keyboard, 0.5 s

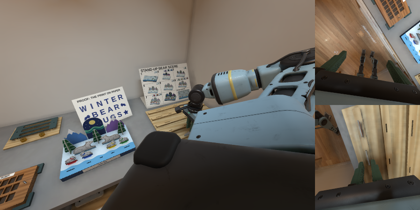R 176 466 468, -1 100 0, -41 -1 91, 19. L -428 209 -14, 0 100 0, 45 0 89, 110. Base. Head -63 34. Camera 540, 0 56 83, 100 0 0

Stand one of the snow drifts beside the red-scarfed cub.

R> d1 f11 w1
